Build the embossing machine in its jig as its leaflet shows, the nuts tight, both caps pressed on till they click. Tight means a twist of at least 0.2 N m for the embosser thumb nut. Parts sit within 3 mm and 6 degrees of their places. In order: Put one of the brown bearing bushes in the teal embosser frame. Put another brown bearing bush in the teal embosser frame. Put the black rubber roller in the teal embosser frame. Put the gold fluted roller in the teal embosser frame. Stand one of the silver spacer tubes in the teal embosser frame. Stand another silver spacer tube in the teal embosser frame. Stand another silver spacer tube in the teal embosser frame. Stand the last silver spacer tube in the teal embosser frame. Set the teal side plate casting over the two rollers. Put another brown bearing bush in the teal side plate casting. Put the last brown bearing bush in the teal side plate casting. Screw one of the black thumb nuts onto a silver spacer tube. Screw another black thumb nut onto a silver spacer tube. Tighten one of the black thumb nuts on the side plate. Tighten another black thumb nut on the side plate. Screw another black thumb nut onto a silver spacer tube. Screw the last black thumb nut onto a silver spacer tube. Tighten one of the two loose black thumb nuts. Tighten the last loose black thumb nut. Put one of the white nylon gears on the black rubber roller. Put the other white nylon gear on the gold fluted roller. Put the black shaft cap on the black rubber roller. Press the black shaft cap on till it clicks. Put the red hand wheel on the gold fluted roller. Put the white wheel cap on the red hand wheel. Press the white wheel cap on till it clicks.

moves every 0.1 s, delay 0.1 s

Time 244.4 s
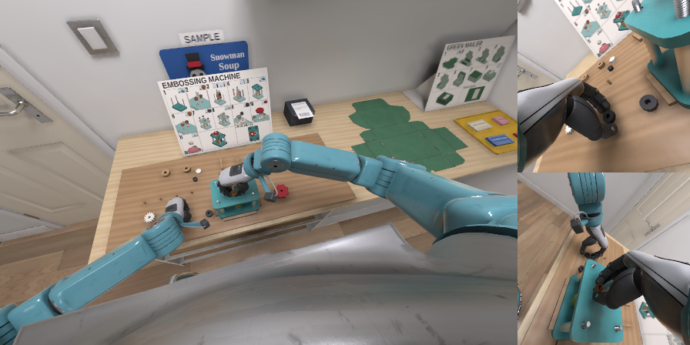C558 R480619309496600500401496513013t515533624i524561625m506562625e577583300 L435647299498600505548506412033t515477624i523429626m506429625e392590227

R500501502
R501500502
R502501501
R502501499
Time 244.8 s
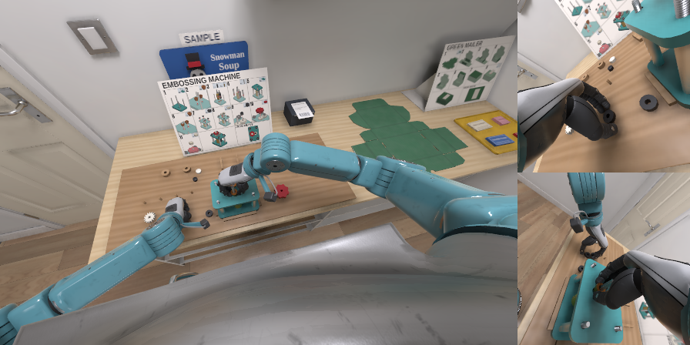C558 R480619310496600500401496513013t514533624i524561625m506562625e577583300 L435647299498600505548506412033t515477624i523429626m506429625e392590227

R501501498
R499501498
hold
R499501500
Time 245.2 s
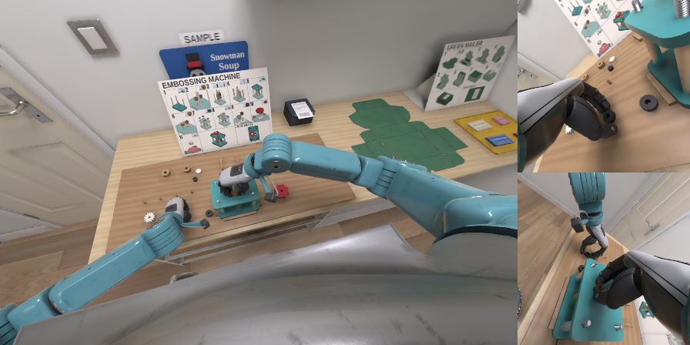C558 R480619309496600500401496513013t514533624i524561625m506562625e577583300 L435647299498600505548506412033t515477624i523429626m506429625e392590227

hold
hold
R500501500
R501501500
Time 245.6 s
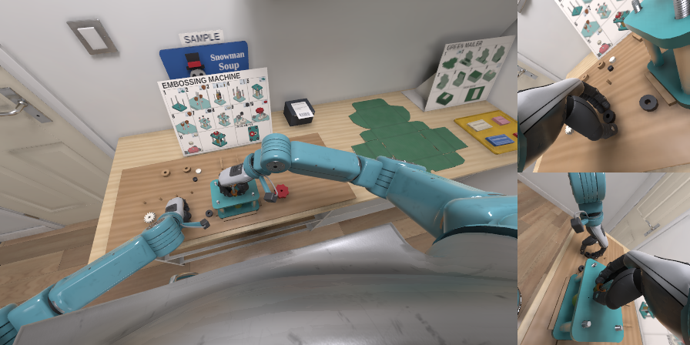C558 R480619309496600500401496513013t514533624i524561625m506562625e577583300 L435647299498600505548506412033t515477624i523429626m506429625e392590227

hold
R502501500
R501501499
R500502499
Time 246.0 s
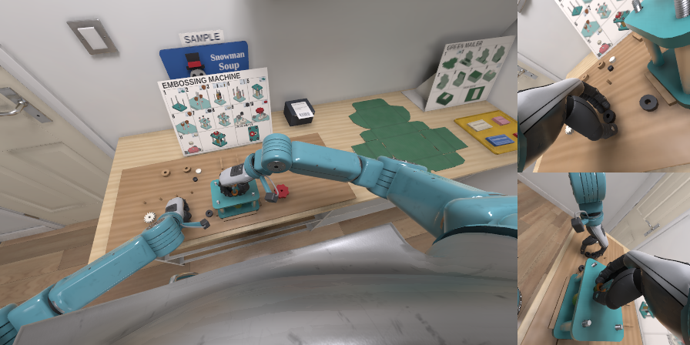C558 R481620309496600500401496513013t514533624i524561625m506562625e578583300 L435647299498600505548506412033t515477624i523429626m506429625e392590227

hold
R499501501
hold
hold
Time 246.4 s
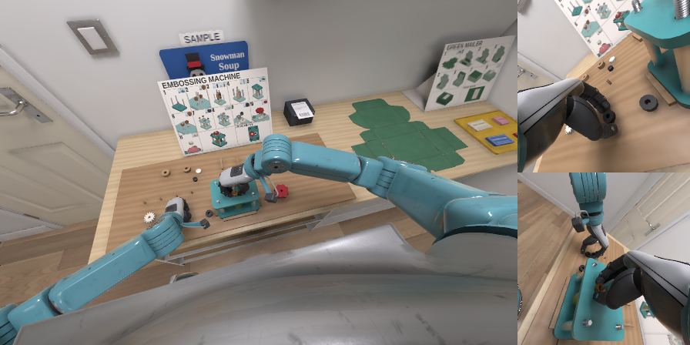C558 R481620309496600500401496513013t514533624i524561625m506562625e577583300 L435647299498600505548506412033t515477624i523429626m506429625e392590227

hold
Rt501509497i499495499m500495498 Lt500497500i500503500m500502500
Rt500503499i500498499m500498499 L501501500t500495500i500506500m500504500
Rt500499500i500501500m500501500 Lm500504500
Rt500499500 Lt500496500i500506500m500504500
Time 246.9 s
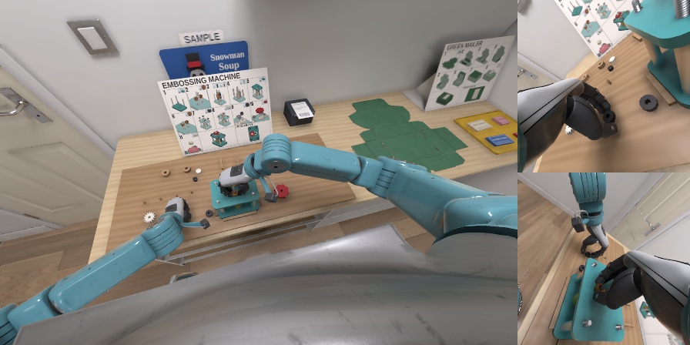C558 R481620309496600500401496513014t514533624i524561625m506562625e577583300 L436647299498600505548506412026t515474624i523433626m506432625e393590227

R500500500500501500500t500498500i500502500m500502500 Lt500496500m500504500
R500498500t500497500i500502500m500502500 L500498500t500496500m500504500
R500485500t500493500i500507500m500506500 L503485500500499500500t501494498i500504498m500502499
R502470502501499500500t501490501i500510500m500509500 L510470500500497500500t502482494i499510496m500506497e502500510
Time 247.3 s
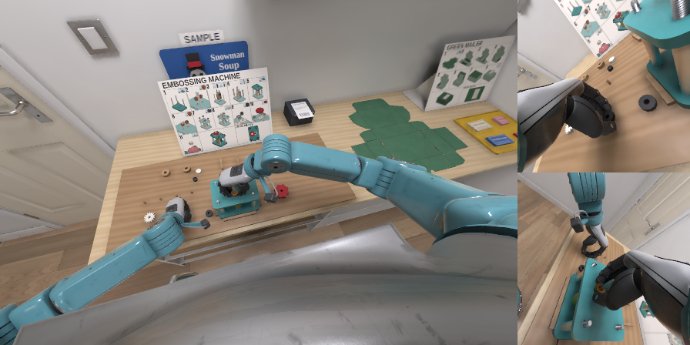C558 R481619309497600500401497513019t514530624i524564625m506565625e577583301 L436646299498600505548505412021t515472625i524436626m506436625e392590227

R514465510 L523458502500495500500t503475490i498514495m499510495
R527470518m501504500 L533455503500494500500t502478492i498513496m499509496
R529486518 L531463503499494500500
R522501515 L523475502499495501500i497514496
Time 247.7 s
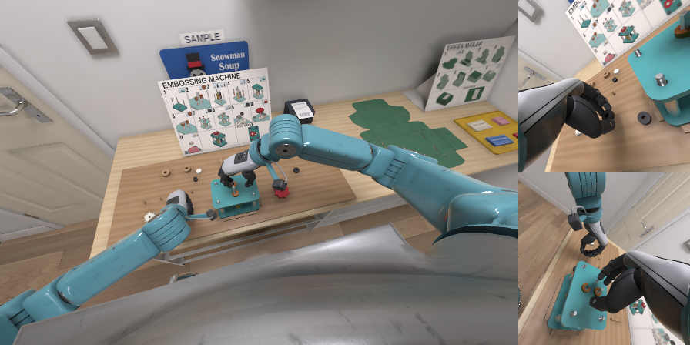C558 R488606314497600501401496513037t515521624i524573625m506573625e584576304 L446629299498600505554505416016t515469623i524437625m505437624e401594236

R517509512 L517483502500497501500t502481494i497513496
R516510511 L516485501500497500500t502482494m501508497
R518510511 L520483503501498499500t501484495i498512496m501507498e535516502
R522513515 L523480504501497500500t501485495i499511496m500506498e569531479
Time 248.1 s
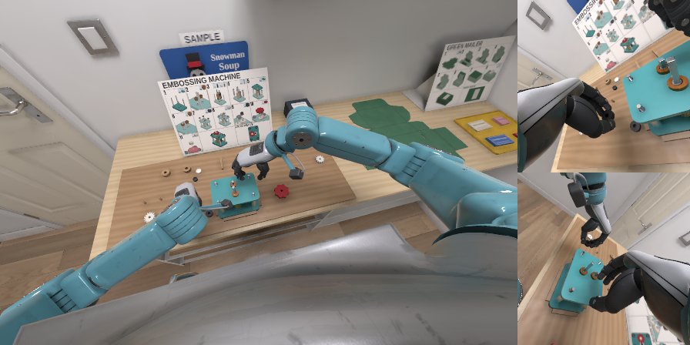C558 R495610319497600501401496513037t515521625i524573625m507573625e591574301 L453622300497600505558506419017t515469623i523437625m506437624e411598241

R534521522500501501500 L531476503500495500500t501486496i499510497m500505498e600531472
R544527529 L533479501499494501500e593516481
R549530532 L526493501499496501500t501487496i498509497e550504495
R549530534 L514506501500498501500m500504499e511500501
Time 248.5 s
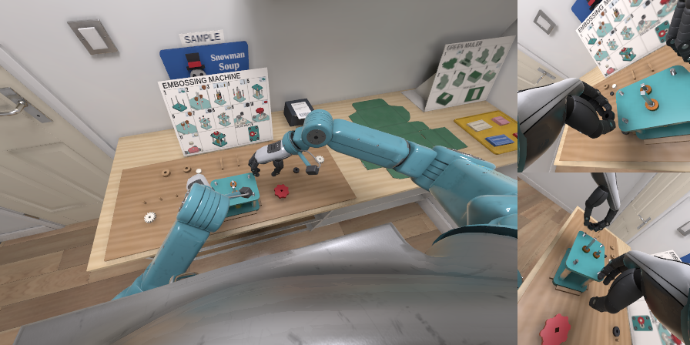C558 R510619329496600501401495513037t515521625i524573625m507573625e601571296 L465613301498600504563505423017t515470624i524437625m506437624e443607234

R548530534
R547530532500501500500
R545529530 L501500500
R537528525
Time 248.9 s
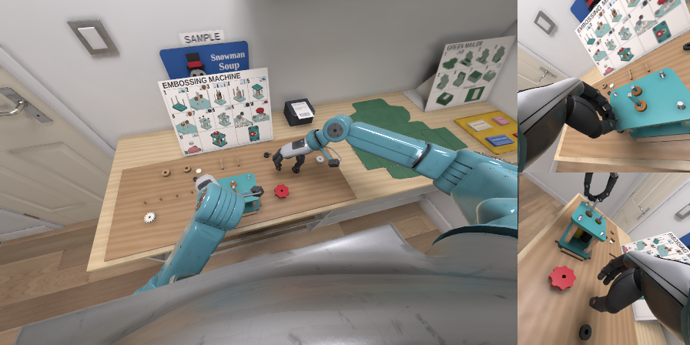C558 R530631342495600501401495514037t515521625i524573625m507573625e606570292 L467615301497600504564505423017t515470624i524437625m506437625e443606234

R523525516
R511519507
R504510502
hold
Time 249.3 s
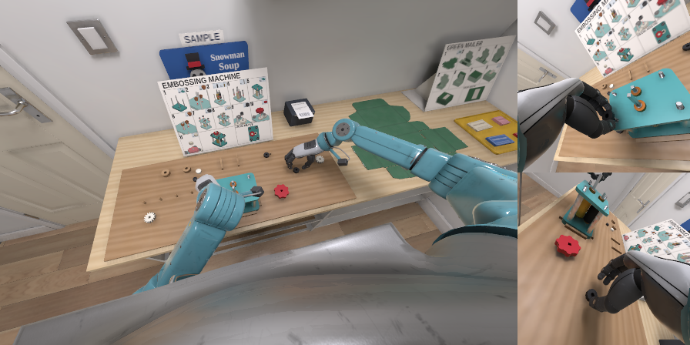C558 R539640348495600501401495514037t515521625i524573625m507573625e604573292 L468615301497600505564505423017t515470624i524437625m506437625e443606234

hold
hold
hold
R500501500t500502500
R500503500t500507499i499498500m500498499 L500502500
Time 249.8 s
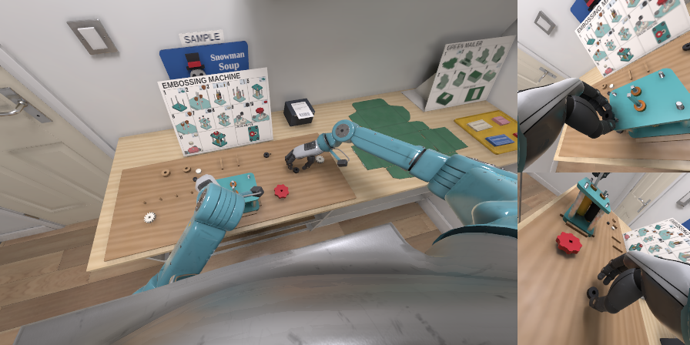C558 R539640348495600501401495514037t515521625i524573625m507573625e604573292 L468615301497600505564505423017t515470624i524437625m506437625e443606234

R499505500t500502500i499500500m500499500 L501504500
R499506501t500504500i499498500m500498500 L501505500
R500506501t500498500i500498500 L501504500
R500506501 L500503500
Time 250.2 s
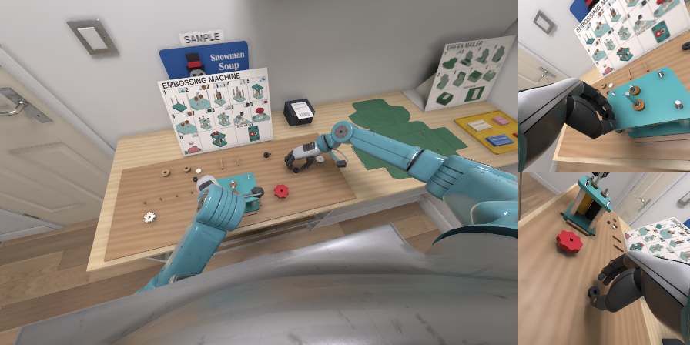C558 R538642348495600501401495514031t515525624i523572625m506571625e603574292 L468617301497600505564505423017t515470624i524437625m506437625e443607233

R500505500 L500503500
R499505500 L500503500
R499506500 L500503500
R500506500 L500502500
